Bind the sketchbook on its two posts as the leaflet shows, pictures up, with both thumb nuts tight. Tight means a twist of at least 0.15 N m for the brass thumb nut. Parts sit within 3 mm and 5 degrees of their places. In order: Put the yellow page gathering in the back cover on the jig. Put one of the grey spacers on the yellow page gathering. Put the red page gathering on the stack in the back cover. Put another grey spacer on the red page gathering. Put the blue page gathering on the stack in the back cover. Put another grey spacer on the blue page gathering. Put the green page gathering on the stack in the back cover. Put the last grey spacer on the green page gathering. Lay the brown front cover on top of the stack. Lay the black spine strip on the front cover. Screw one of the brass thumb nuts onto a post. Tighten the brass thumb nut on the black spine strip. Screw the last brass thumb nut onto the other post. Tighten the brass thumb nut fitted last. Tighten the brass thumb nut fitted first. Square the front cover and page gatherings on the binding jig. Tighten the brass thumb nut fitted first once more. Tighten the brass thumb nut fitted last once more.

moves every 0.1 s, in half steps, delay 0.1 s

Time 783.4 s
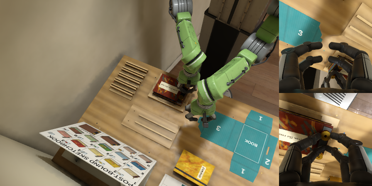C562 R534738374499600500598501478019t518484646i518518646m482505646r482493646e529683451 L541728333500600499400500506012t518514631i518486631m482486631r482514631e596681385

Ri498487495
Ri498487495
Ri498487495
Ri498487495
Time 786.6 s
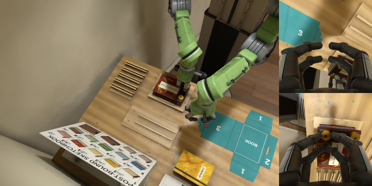C562 R530738381500600501461501408019t519484646i518518647m482505646r482493646e529686457 L541728333500600499400500506012t518514631i518486631m482486631r482514631e596681385

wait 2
Rt500506498i500490496m500491496r500508496
Rt500502499i500497499m500497499r500503499
Rt500499500i500501500m500501500r500499500
R501498502t500498500i500501500m500501500r500499500
Rt500498500i500501500m500502500r500498500
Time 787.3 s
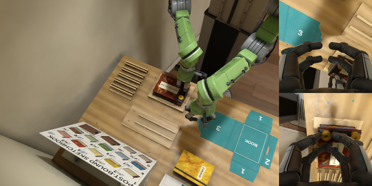C562 R530738381500600501460501408022t519483646i518521647m482506647r482492646e529686457 L541728333500600499400500506012t518514631i518486631m482486631r482514631e596681385

Rt500497500i500502500m500502500r500498500
Rt500495500i500505500m500507500r500493500
Rt500491500i500509500m500517500r500484500
Rt500494500i500506500m500517500
Rt500498500i500502500m500512500
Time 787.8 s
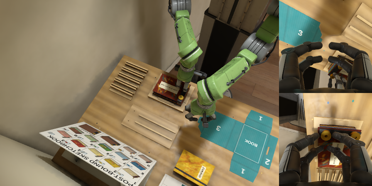C562 R530738381500600501460501408033t519477647i518526647m482514647r482485646e529686457 L541728333500600499400500506012t518514631i518486631m482486631r482514631e596681385

Ri500498500
Ri500497500
R501500502500498500500
R500500500500482500500
